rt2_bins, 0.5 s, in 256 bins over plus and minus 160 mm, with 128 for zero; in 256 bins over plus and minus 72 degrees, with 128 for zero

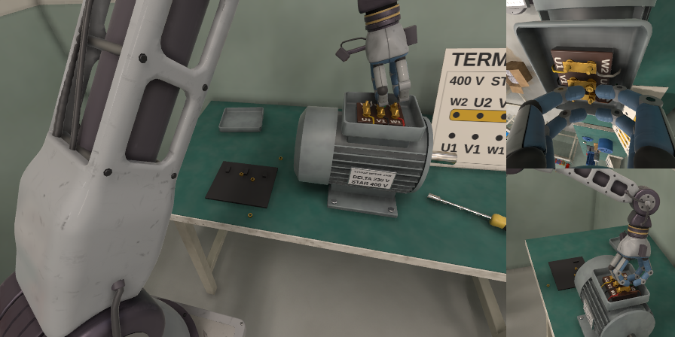R 835 -347 234, -19 -31 -93, 98 0 -20, 13, tips 18 -15 131, 18 14 131, -18 14 130, -18 -14 130. Base. Camera 275 -214 535, 70 23 -68, 25 -96 -7

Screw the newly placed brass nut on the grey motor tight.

0 139 133 129 128 129 212 228 128 128 128 128 128 128 128 128 128 128 128 128 128 128 128
